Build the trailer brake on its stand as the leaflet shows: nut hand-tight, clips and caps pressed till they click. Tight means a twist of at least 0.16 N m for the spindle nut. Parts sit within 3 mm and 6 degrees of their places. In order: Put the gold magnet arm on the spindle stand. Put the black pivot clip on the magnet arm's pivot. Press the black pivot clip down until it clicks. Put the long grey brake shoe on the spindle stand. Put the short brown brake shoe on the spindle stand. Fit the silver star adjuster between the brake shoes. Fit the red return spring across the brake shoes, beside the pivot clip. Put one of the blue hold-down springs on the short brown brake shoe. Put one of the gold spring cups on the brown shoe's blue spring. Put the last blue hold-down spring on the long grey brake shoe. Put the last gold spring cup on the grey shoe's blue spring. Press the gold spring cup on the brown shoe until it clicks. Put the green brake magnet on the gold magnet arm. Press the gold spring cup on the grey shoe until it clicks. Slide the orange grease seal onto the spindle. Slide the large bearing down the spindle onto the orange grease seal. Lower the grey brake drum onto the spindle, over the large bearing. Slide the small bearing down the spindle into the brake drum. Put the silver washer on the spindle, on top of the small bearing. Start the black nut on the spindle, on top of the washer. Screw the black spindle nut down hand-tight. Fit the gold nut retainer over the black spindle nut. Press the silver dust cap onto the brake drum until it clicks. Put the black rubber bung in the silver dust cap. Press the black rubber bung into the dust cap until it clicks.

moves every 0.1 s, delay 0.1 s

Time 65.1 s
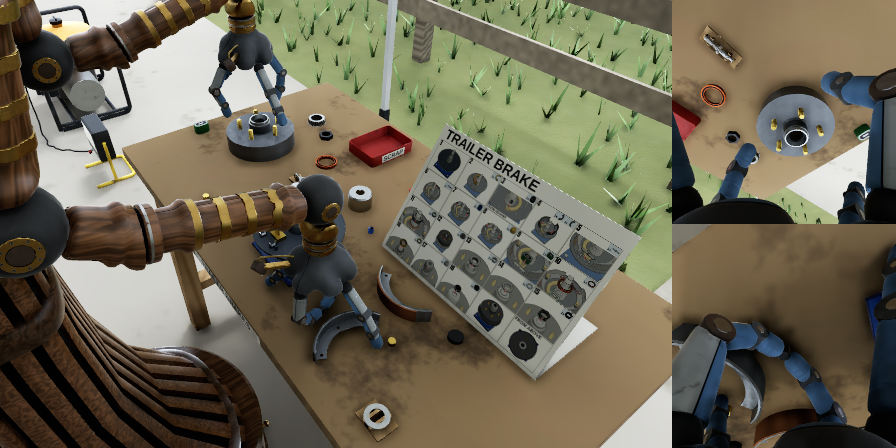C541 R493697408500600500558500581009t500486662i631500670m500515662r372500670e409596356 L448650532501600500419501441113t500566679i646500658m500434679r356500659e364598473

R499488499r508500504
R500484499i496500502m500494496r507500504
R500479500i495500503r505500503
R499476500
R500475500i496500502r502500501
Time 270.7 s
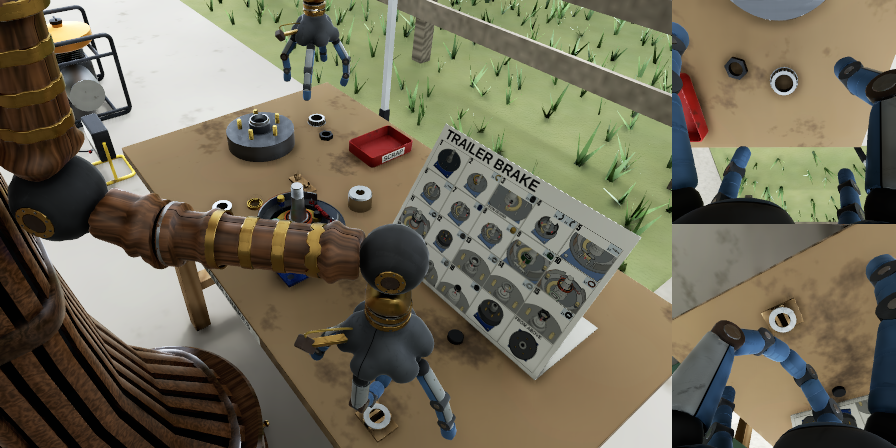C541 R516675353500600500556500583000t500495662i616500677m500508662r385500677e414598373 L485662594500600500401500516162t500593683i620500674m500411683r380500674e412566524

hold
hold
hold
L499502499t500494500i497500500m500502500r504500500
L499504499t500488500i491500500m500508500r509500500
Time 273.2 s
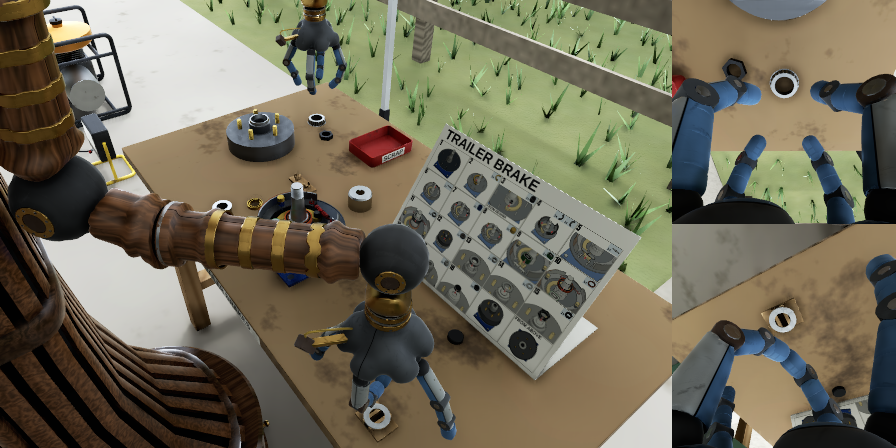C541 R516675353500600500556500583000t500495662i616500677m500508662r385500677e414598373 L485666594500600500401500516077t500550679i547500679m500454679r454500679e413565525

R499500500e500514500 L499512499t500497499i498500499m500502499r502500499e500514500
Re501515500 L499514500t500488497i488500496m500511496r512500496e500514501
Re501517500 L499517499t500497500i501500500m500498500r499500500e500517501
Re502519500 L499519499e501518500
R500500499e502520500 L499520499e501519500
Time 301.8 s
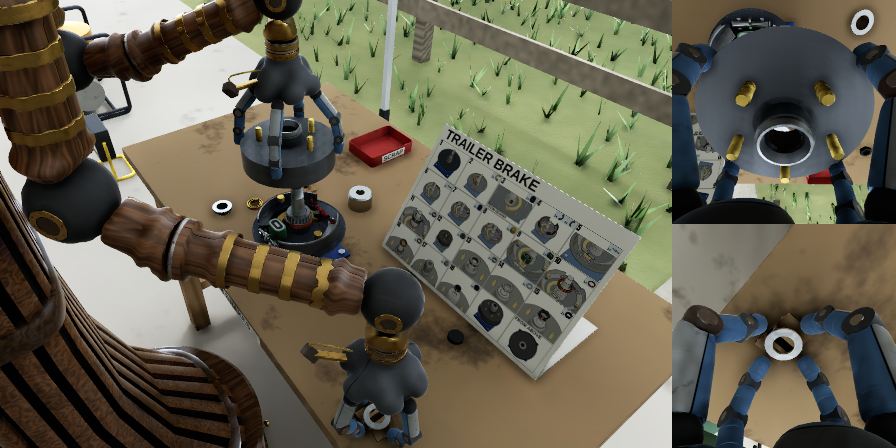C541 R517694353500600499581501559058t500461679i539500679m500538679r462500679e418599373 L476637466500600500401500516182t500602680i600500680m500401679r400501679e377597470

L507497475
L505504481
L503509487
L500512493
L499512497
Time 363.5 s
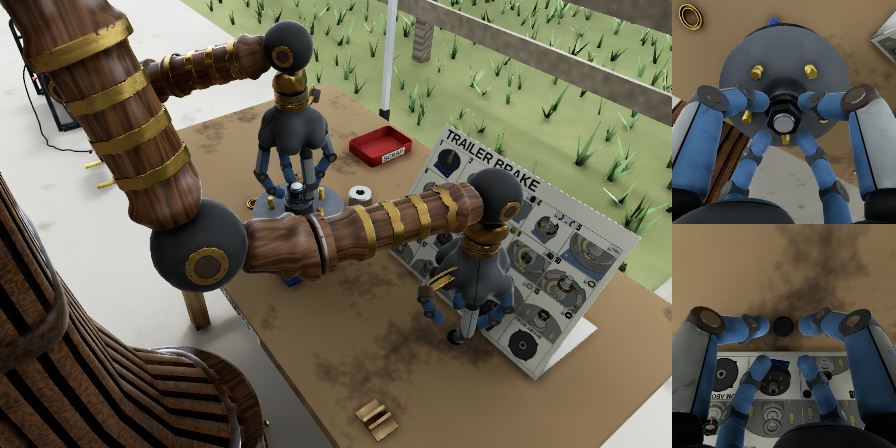C541 R556683394500600500516500599053t500464678i536500679m500537678r463500679e460602356 L480653453500600500586500551052t500535679i536500679m500464679r464500679e379605469

L499500500500454500500
L498500500500454500500
L499500500500453500500
L499501500500454500500
L499501500500454500500
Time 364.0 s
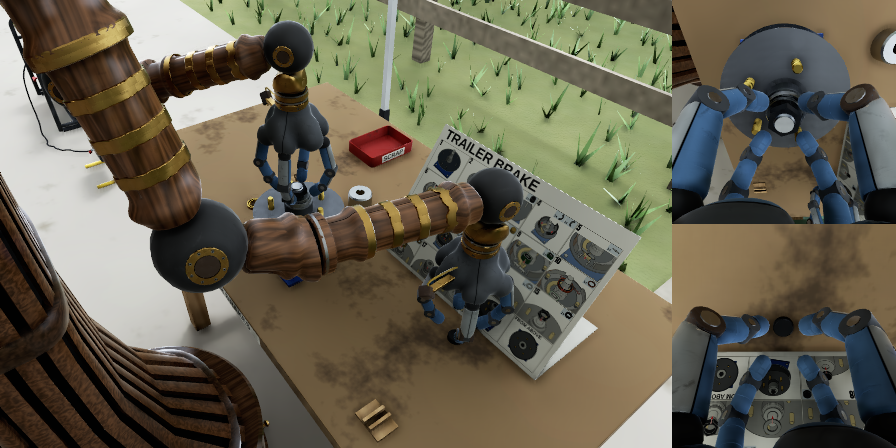C541 R556683394500600500516500599053t500464678i536500679m500537678r463500679e460602356 L480653453500600500513500599052t500535679i536500679m500464679r464500679e380605469

L499501500500454500500
L499500500500454500500
L498500500500454500500
L499500500500453500500
L499500501500453500500
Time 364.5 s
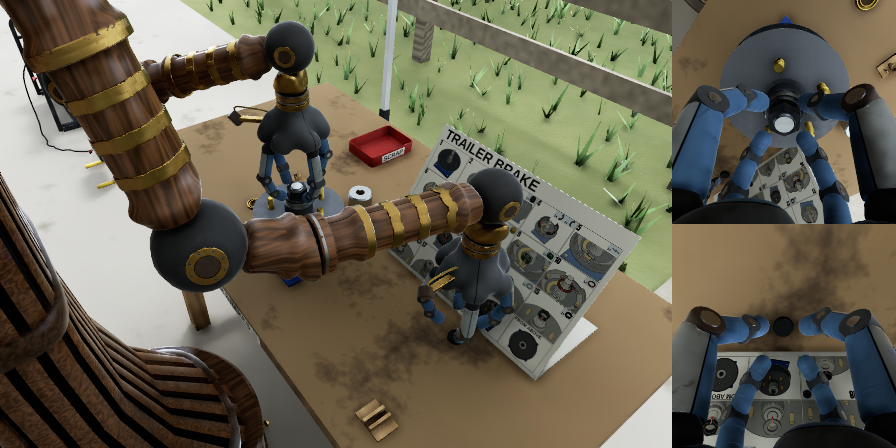C541 R556683394500600500516500599053t500464678i536500679m500537678r463500679e460602356 L480653453500600500432499573052t500535679i536500679m500464679r464500679e380605468

L499500500500454500500
L498501500500454500500
L498501500500454500500
L499500500500454499500
L499500500500454499500
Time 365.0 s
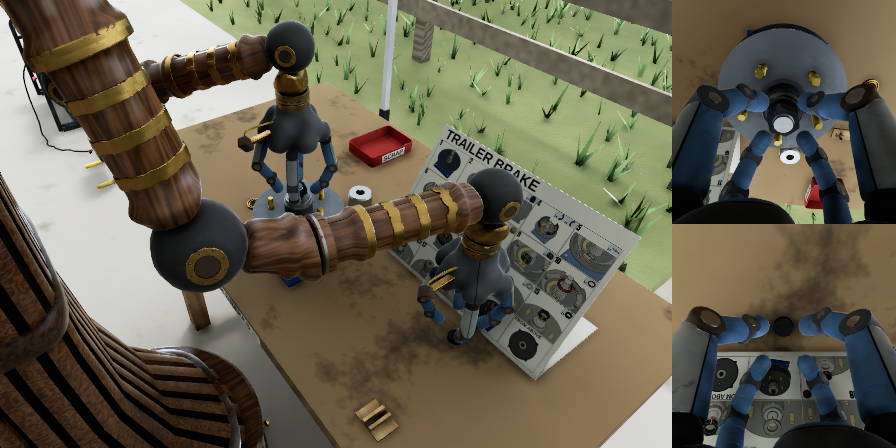C541 R556683394500600500516500599053t500464678i536500679m500537678r463500679e460602356 L480653453499600500400499492052t500535679i536500679m500464679r464500679e380605468

L499501500500453500500
L499501500500453500500
L499500500500454500500
L498500501500454499500
L498501500500454499500
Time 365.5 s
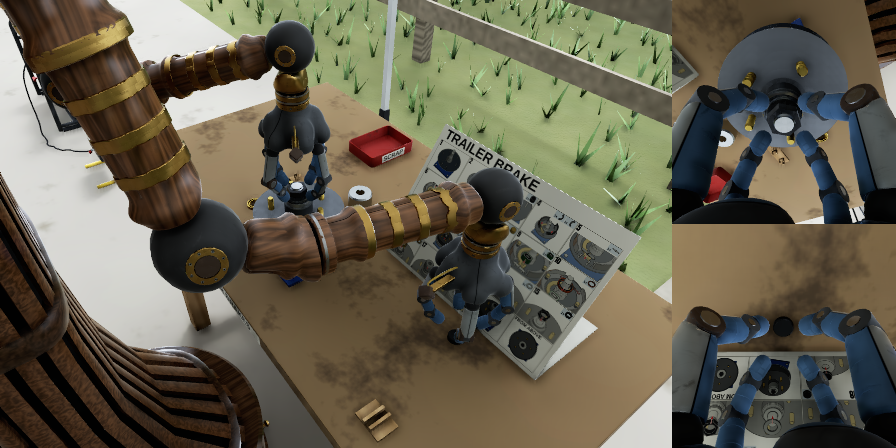C541 R556683394500600500516500599053t500464678i536500679m500537678r463500679e460602356 L480653453499600500444500417052t500535679i536500679m500464679r464500679e380605467

L498501500500454500500
L499501500500454500500
L499500500500454500500
L498500500500453500500
L499500500500453499500
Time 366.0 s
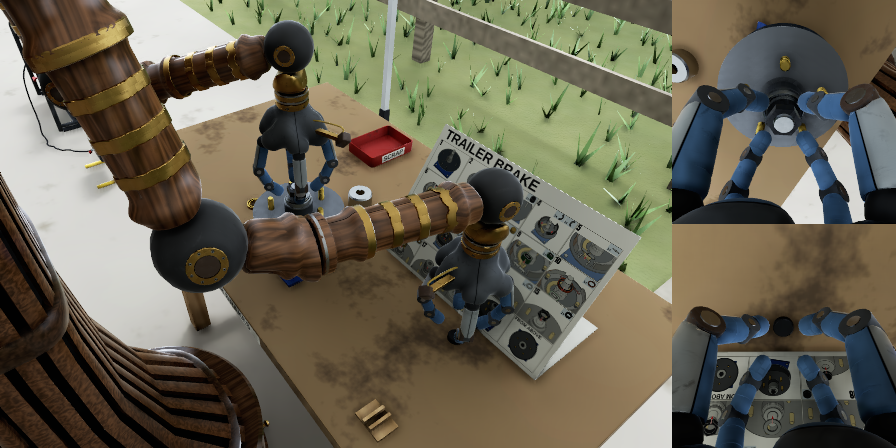C541 R556683394500600500516500599053t500464678i536500679m500537678r463500679e460602356 L480653453500600500529500404052t500535679i536500679m500464679r464500679e379605467

L499501500500454499500
L498501500500454500500
L498501500500461500500
L499501500500479500500
hold
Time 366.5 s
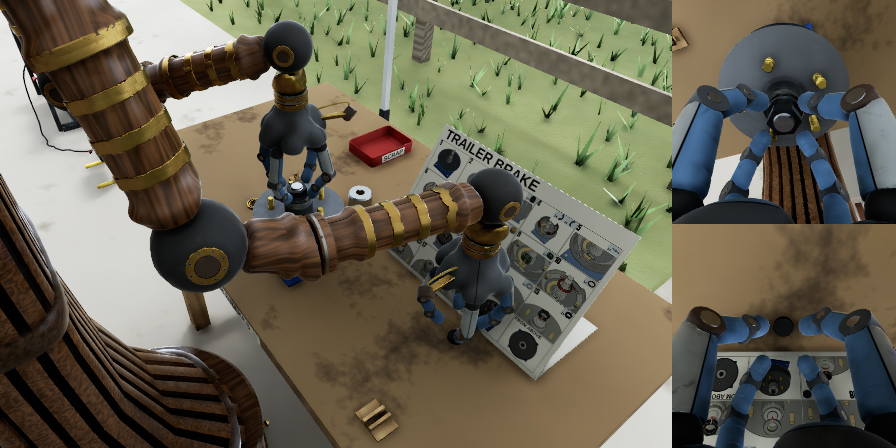C541 R556683394500600500516500599053t500464678i536500679m500537678r463500679e460602356 L480653453500600500591500459052t500535679i536500679m500464679r464500679e379605466

hold
Lt500498500i498500500m500503500r502500500
Lt500495500i495500500m500506500r505500500
Lt500495500r505500500
Lt500495500i495500500m500506500r506500500
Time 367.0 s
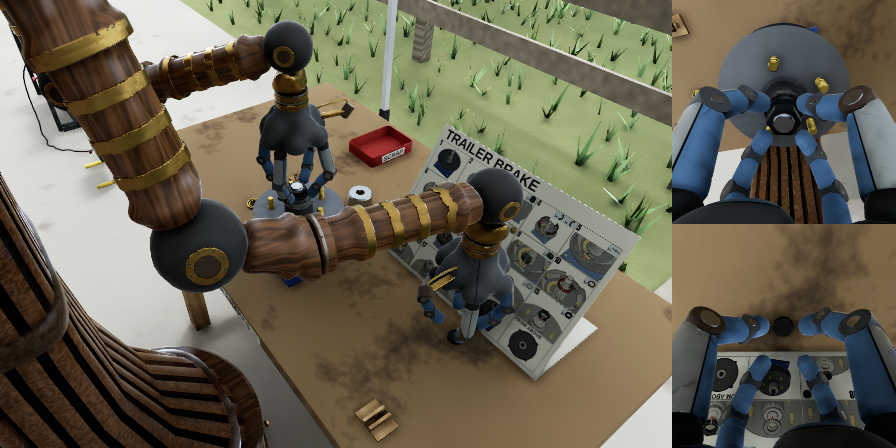C541 R556683394500600500516500599053t500464678i536500679m500537678r463500679e460602356 L480654453500600500593500464045t500532679i533500679m500467679r467500679e379605466

Lt500495500i495500500m500506500r506500500
Lt500495500i495500500m500506500r506500500
Lt500495500i494500500m500507499r506500500
Lt500500499i494500500m500502499r501500500
Lt500496498i496500498m500507497r505500497
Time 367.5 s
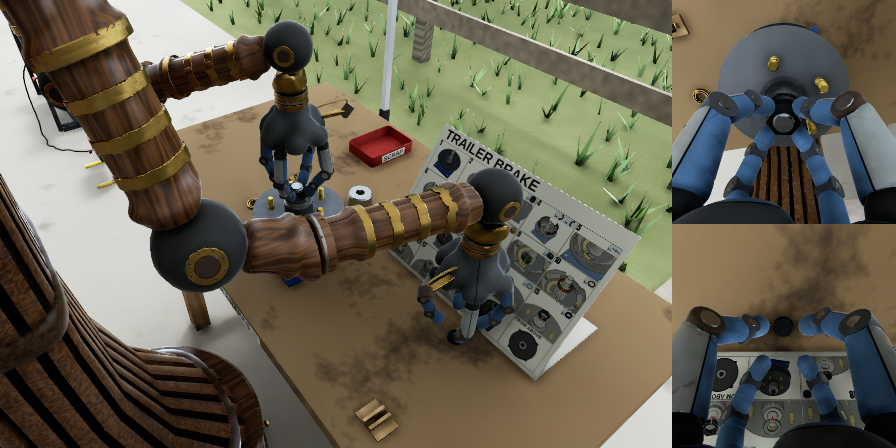C541 R556683394500600500516500599053t500464678i536500679m500537678r463500679e460602356 L480653453500600500593500463034t500527680i527500680m500473680r473500680e379605466

Lt500491495i489500493m500514493r513500493
Lt500488494i485500491m500518491r517500491
hold
Lt500489495i486501493r515500493
hold
Lm499517492
L498499500500501500500
L498500500500511500500
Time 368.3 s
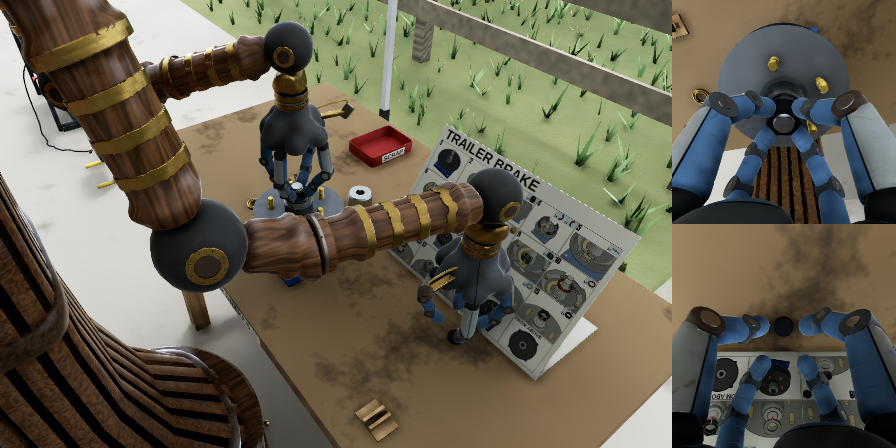C541 R556683394500600500516500599053t500464678i536500679m500537678r463500679e460602356 L480654453500600500593500463032t500526679i526500679m500474679r474500679e379605466

L499501500500524499500
L499501500500531499500i485501493r516499493
L499501500500533500500t500487494i483502491m499519490r518499491
L499502500500533500500t500486493i481502490m499521489r520499490
L499502500500532500500t500485493i480502490m499522488r521498489
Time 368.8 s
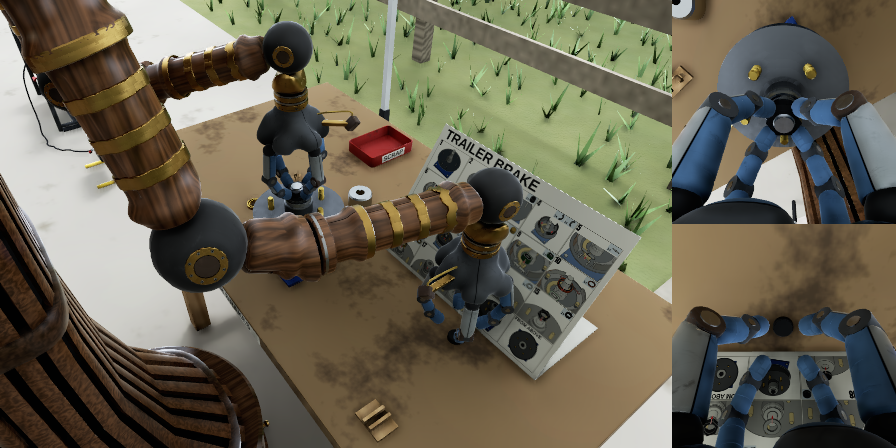C541 R556683394500600500516500599053t500464678i536500679m500537678r463500679e460602356 L480654453500600500564500423032t500526679i526499678m500474679r474500679e379605466

L498502500500532500500
L498502500500532500500
L499502500500532500500
L499502500500532500500
L498502500500532500500
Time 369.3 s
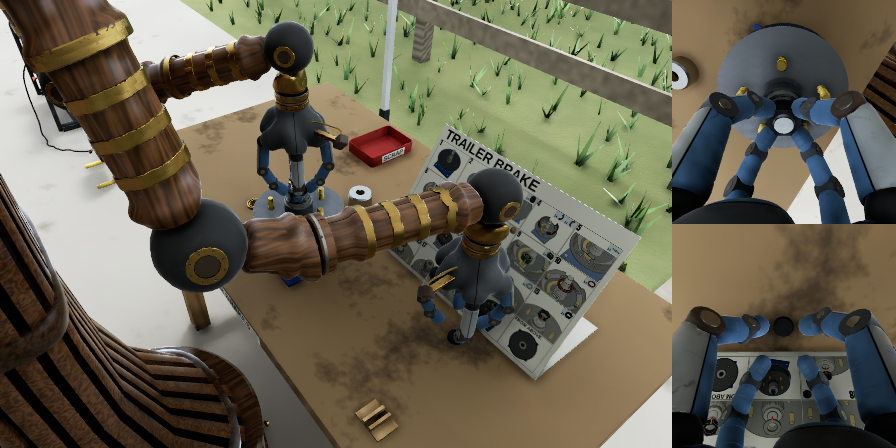C541 R556683394500600500516500599053t500464678i536500679m500537678r463500679e460602356 L480654453500600500508500400032t500526679i526499678m500474679r474500679e379605467

L499501500500533500500
L499501500500533500500
L499502500500532499500
L499502500500532499500
L498501500500532500500
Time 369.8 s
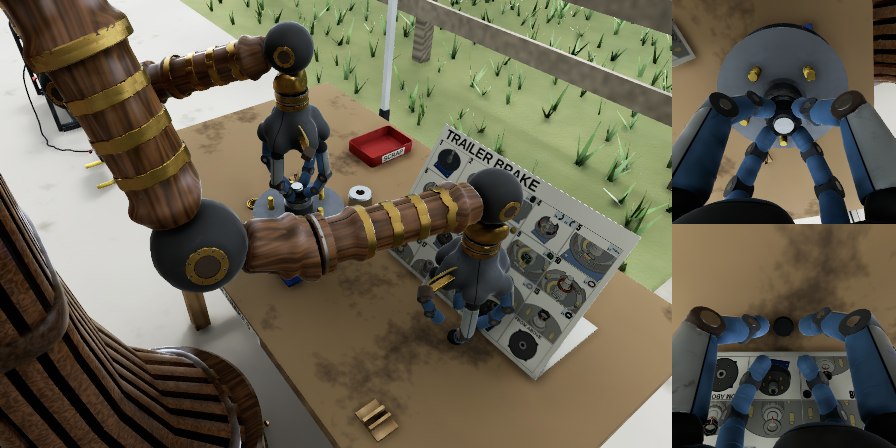C541 R556683394500600500516500599053t500464678i536500679m500537678r463500679e460602356 L480654453500600500448500415032t500526679i526499678m500474679r474500679e379605467

L499501500500532500500
L499502500500532500500i480503489r521497489
L499501500500532500500
L499501500500532500500
L499501500500533500500
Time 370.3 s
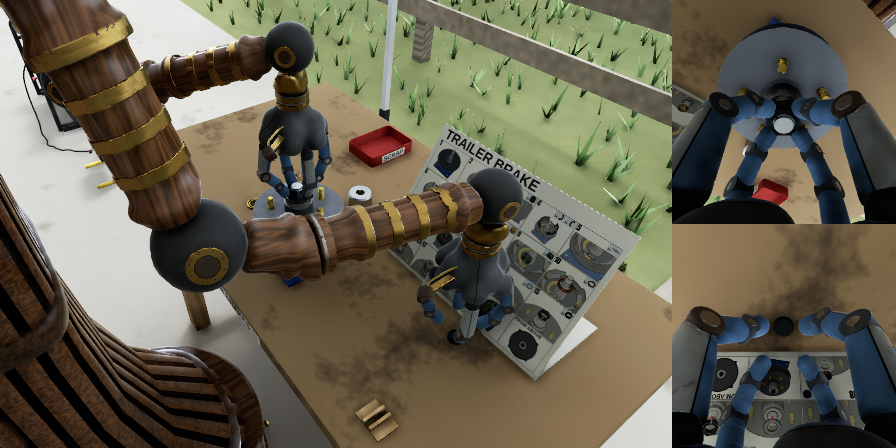C541 R556683394500600500516500599053t500464678i536500679m500537678r463500679e460602356 L480654453499600500408499461032t500526679i526499678m500474679r474500679e379605468

L499502500500533500500
L499501500500532500500
L498501500500532500500
L498501500500532500500
L499501500500532500500
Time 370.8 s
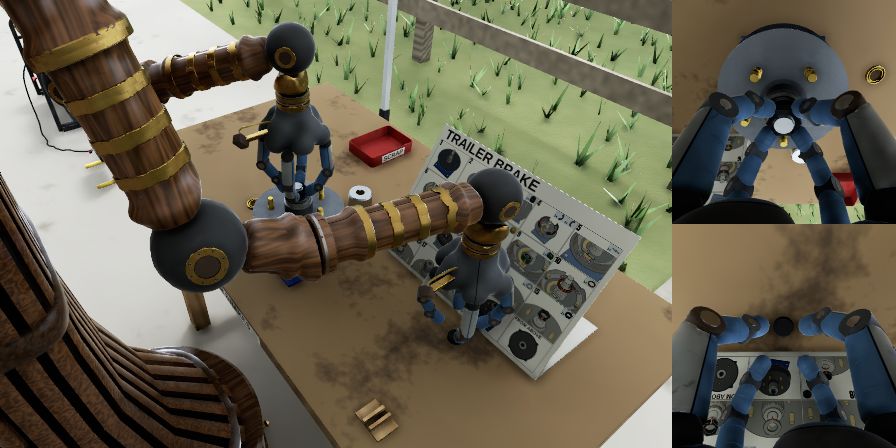C541 R556683394500600500516500599053t500464678i536500679m500537678r463500679e460602356 L480654453499600500402499522032t500525679i526499678m500474679r474500679e380605468

L499502500500532500500
L498501500500532500500i480504490m498522489
L498501500500532500500
L499502500499533500500
L498502500499533500500
